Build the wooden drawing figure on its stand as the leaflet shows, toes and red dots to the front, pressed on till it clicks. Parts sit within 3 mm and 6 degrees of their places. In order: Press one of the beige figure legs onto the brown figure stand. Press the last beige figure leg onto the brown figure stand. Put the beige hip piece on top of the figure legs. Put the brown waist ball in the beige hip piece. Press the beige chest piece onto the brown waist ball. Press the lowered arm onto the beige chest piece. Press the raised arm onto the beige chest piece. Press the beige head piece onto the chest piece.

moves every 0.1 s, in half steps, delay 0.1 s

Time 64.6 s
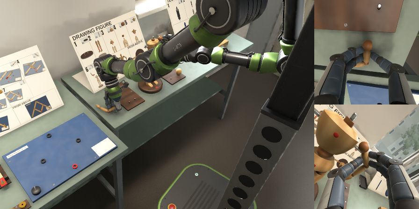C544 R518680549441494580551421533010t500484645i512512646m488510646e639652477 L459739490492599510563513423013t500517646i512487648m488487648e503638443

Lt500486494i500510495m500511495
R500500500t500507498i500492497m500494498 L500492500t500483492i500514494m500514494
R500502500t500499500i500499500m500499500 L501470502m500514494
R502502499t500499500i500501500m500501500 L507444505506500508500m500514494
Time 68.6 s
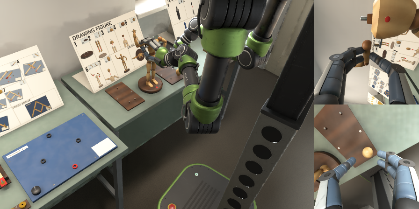C544 R542725562501600501597499523048t500467645i512532646m488532647e606658493 L493672525426493567490600499010t500514644i512487646m488488646e542658401

hold
hold
hold
L498504501500500504500
L496508502497500508500
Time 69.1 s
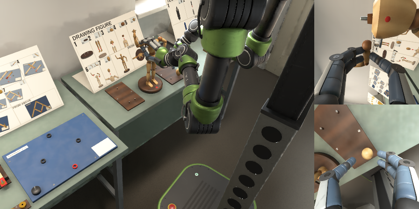C544 R542726562500600500597500523048t500467645i512532646m488532647e605658494 L493672525426493567490600500010t500514644i512487646m488488646e542658401

L496512502497500508500
L498514501
hold
L501506497
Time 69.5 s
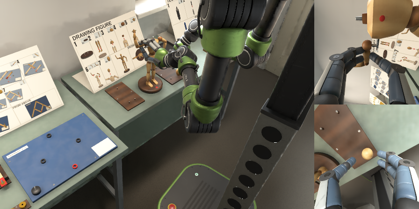C544 R542726562500600500597499523048t500467645i512532646m488532647e605658494 L492674525426491567487599498010t500514644i512487646m488488646e542658402

hold
hold
hold
R500512500 L501504497
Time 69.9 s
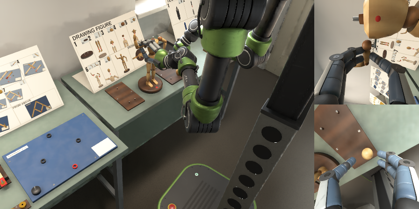C544 R542726562500600500597499523048t500467645i512532646m488532647e605658494 L492675525426491567486599498010t500514644i512487646m488488646e542658402

R500526500 L501508497
R501536502 L501510497
R502536499t500504500i500496500m500496500 L501512497
R502528499501500502500t500505500i500495500m500495500
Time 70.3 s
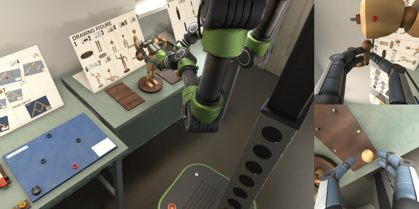C544 R542730562501600500597499523048t500467645i512532646m488532647e605658495 L492676525426491567486599498010t500514644i512487646m488488646e542658402

R501520497m500495500 L501506497
Rt500505500i500495500m500495500 L502498499
Rt500505500i500495500m500495500 L502494499
R502500499t500505500i500495500m500495500 L502492499
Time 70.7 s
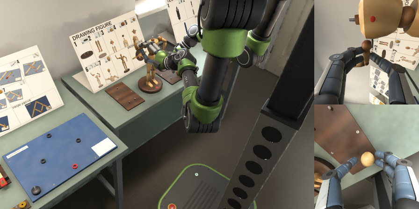C544 R542734562500600500597500523036t500473645i512526646m488526647e605657495 L492676525426491567486599499010t500514644i512487646m488488646e542658402

Rt500505500i500495500m500495500
Rt500505500i500495500m500495500
Rt500505500i500495500m500495500
Rt500499500i500495500m500499500
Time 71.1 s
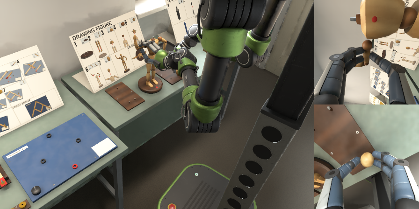C544 R542734562500600500597500523026t500478646i512520647m488521647e605657495 L492676525426491567487599498010t500514644i512487646m488488646e542658402

Rt500501500i500499500m500498500
Rt500508497i500495498m500493498
Rt500516494i500491496m500489496
R499486498t500514495 Lt500493497i500507497m500508497
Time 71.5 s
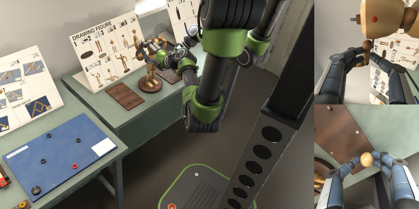C544 R542734562500600500597500523023t500479645i512519646m488520647e605657495 L493676525426491567486599498010t500514644i512487646m488488646e542658402

R499464498i500491497 L501502497t500501500i500501500m500501500
R493436499t500513496m500489497 Lt500501500i500498500m500498500
R483408502m500489496 Lt500502500i500497500m500497500
R470388506i500490497 L509502491t500503500i500496500m500496500
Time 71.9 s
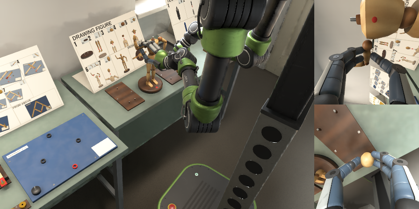C544 R542728562500600500597500523022t500480645i512518646m488520647e605658495 L492676525426491567486599498013t500517644i512486646m488486647e542658402

R456376511t500514495m500488496 L522502477t500505500i500494500m500493500
R447370511t500516494i500489496m500487495 L536504461500504500500t500504501
R445366510t500517493i500487496m500485495 L549504446500510500500t500502501
R443364511498500501500 L545504439500520500500t500501501
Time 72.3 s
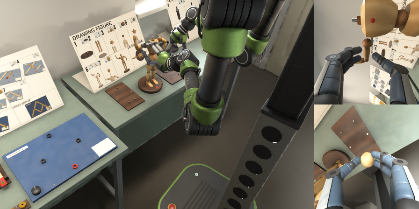C544 R535709564500600501597500523022t500480645i512518646m488520646e603657497 L496677522427491568487599498024t500521645i512480646m488480647e542658399

R443364511 L537504441500530500500
R443364511 L524502445500538500500
R444364513 L515500450500542500500
R443366511 L511498452501544502500
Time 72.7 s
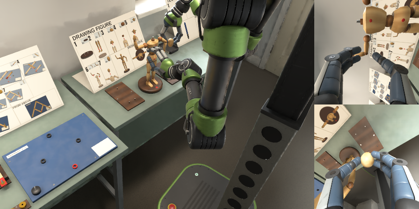C544 R527690566499600500597501523021t500481644i512518646m488520646e596656505 L501678514436492576487599500025t500522646i512479646m488479647e543656386

R443366507 L510498454503542501500
R442370491 L507496461503536501500
R439374473
R441394442
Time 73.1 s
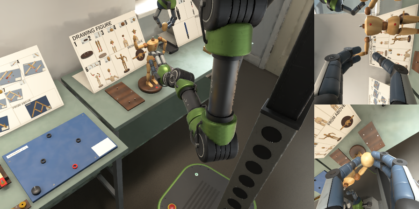C544 R518669568499600500597501523021t500481644i512518646m488520646e587652514 L503678507455492589487599503025t500522646i512479646m488479647e548653373

R446422411 L502498495
R453454385
R459478371
R469504381499500503500
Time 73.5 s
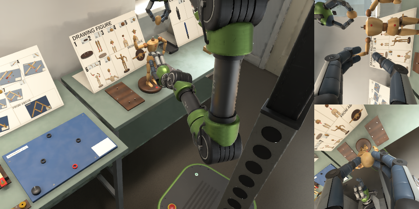C544 R508655556500600500597500523021t500481644i512519646m488520646e579650515 L503677506460491591487599504025t500522646i512479646m488479647e550653372

R479528410
R490536445
R495528473
hold
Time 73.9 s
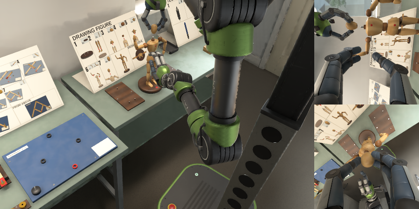C544 R504658540499600500597501523021t500481644i512519646m488520646e581652507 L503677506460491591487599504025t500522646i512479646m488479647e550652372

hold
hold
hold
L504498498
hold
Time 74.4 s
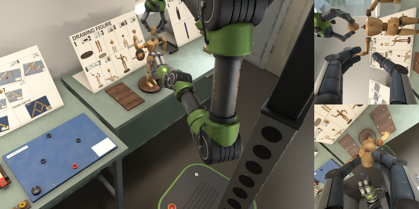C544 R503659539498600500597502523021t500481644i512519646m488520646e582653506 L503677506460491591487599504025t500522646i512479646m488479647e550653372

R504500498
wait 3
R501504497500500496500
R498508496500500491500
R498512496500500491500
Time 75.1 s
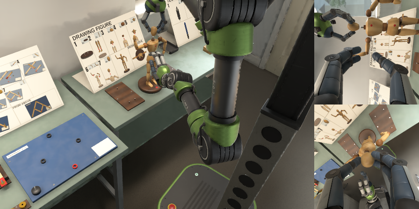C544 R504660539499600500597501522021t500481644i512519646m488520646e582653506 L504677506460491591487599504025t500522646i512479646m488479647e550652372

R498514496
Rt500516495i500486495
R502506499
hold
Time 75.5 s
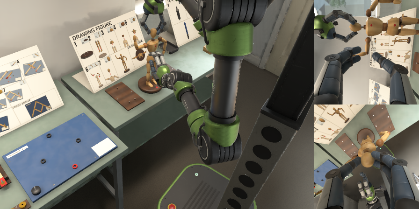C544 R503662539503600499597497523021t500481644i512519646m488520646e581652506 L504677506460491591487599504025t500522646i512479646m488479647e550652372

hold
hold
R502504499
R502508499
R502514499
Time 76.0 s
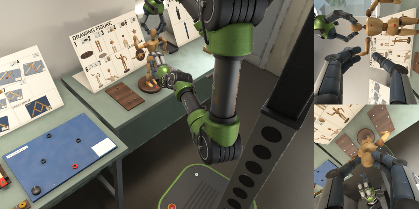C544 R503662539503600500597497523021t500480645i512518646m488520646e581652506 L504677506460491591487599504025t500522646i512479646m488479647e550652372

R502514499
hold
hold
R502500499
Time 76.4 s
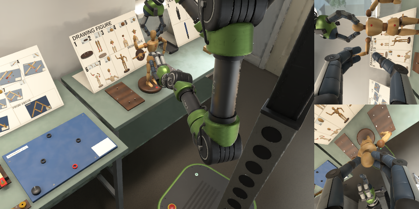C544 R503664539503600500597498523021t500480645i512518646m488520646e582653505 L504677506460491591487599504025t500522646i512479646m488479647e550652372

R502494499
hold
hold
hold
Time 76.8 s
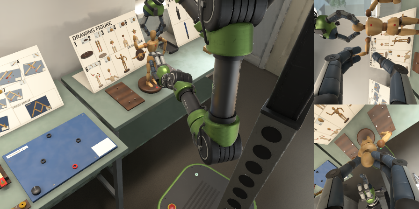C544 R503664539503600500597498523021t500480645i512518646m488520647e582653505 L504677506460491591487599504025t500522646i512479646m488479647e550653372

hold
R504498498
R504500498t500512495i500490496m500489496
R502502499t500504499i500496499m500496499
R502502499t500499500i500501500m500501500
Rt500498500i500502500m500502500
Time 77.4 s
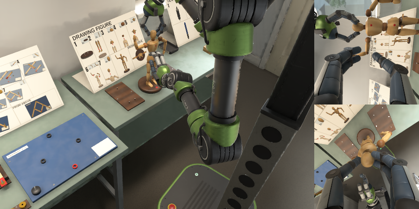C544 R503664539503600500597498523022t500480645i512519646m488520647e582653505 L504677506460491591487599504025t500522646i512479646m488479647e550652372

Rt500497500i500503500m500503500
Rt500496500i500504500m500504500
R502500499500498500500t500492500i500509500m500508500
Ri500507500m500506500
hold
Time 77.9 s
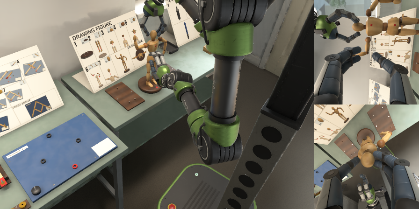C544 R503664539503600500597497523031t500476645i512523647m488524647e582653505 L504677506460491591487599504025t500522646i512479646m488479647e550652372

Rm500501500
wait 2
R502494499
R502476499
R505454497
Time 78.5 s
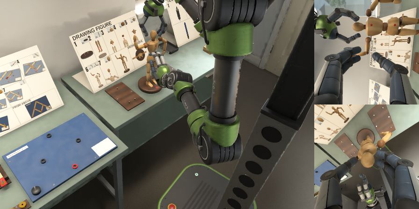C544 R503664539503600500597497523042t500470645i512529647m488529647e582653505 L504677506460491591487599504025t500522646i512479646m488479647e550652372

R521436498
R546432497
R577446497
R601466496
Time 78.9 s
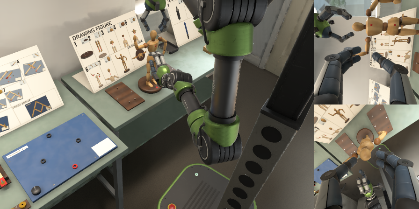C544 R506656539502600500597498523042t500470645i512529647m488529647e580652507 L504677506460491591487599504025t500522646i512479646m488479647e550652372

R605482494
R591490494
R561494496
hold
